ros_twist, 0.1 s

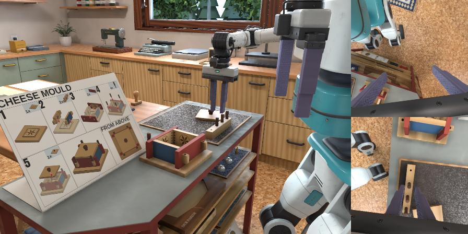R 363 -239 114, 1 0 -100, 86 -50 0, 29. L 261 270 305, 0 0 -100, 0 100 0, 128. Base. Camera 446 824 462, 7 -94 -34, -100 -8 0

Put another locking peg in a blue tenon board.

right_twist: {linear: {x: 0.000, y: 0.000, z: 0.000}, angular: {x: 0.00, y: 0.00, z: 0.00}}
right_gripper: {position: 0.029}
left_twist: {linear: {x: 0.000, y: 0.000, z: 0.000}, angular: {x: 0.00, y: 0.00, z: 0.00}}
left_gripper: {position: 0.128}
cmd_vel: {linear: {x: 0.000, y: 0.000}, angular: {z: 0.00}}
